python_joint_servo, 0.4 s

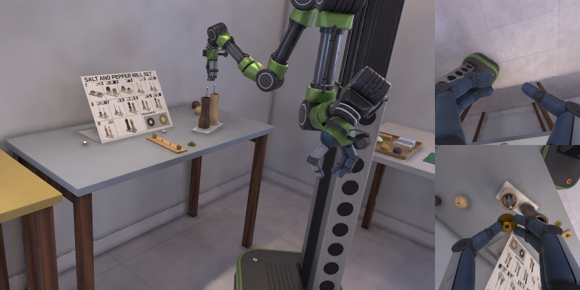R joints 32 12 114 -25 -94 -151, 450 -506 264, -3 -1 -100, -33 94 0, 17, tips 0 -17 144, 12 18 146, -12 17 146. L joints 94 -7 131 36 -101 130, 119 552 233, 0 0 -100, 87 50 0, 42, tips 0 30 129, 12 -29 131, -12 -29 131. Torso joints 732. Base. Camera 418 1408 605, -2 -94 -35, -100 -1 9
right.servo_j([0.551, 0.211, 1.993, -0.438, -1.637, -2.631])
right.gripper.move(0.017)
right.move_thumb(0.000, -0.017, 0.144)
right.move_index(0.012, 0.018, 0.146)
right.move_middle(-0.012, 0.017, 0.146)
left.servo_j([1.648, -0.121, 2.281, 0.635, -1.771, 2.271])
left.gripper.move(0.042)
left.move_thumb(0.000, 0.030, 0.129)
left.move_index(0.012, -0.029, 0.131)
left.move_middle(-0.012, -0.029, 0.131)
torso.move(0.732)
base.move(0.000, 0.000, 0.000)

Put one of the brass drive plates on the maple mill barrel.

right.servo_j([0.551, 0.204, 1.993, -0.438, -1.647, -2.635])
right.gripper.move(0.003)
right.move_thumb(0.000, -0.008, 0.141)
right.move_index(0.012, 0.011, 0.143)
right.move_middle(-0.012, 0.010, 0.144)
left.move_middle(-0.012, -0.028, 0.131)
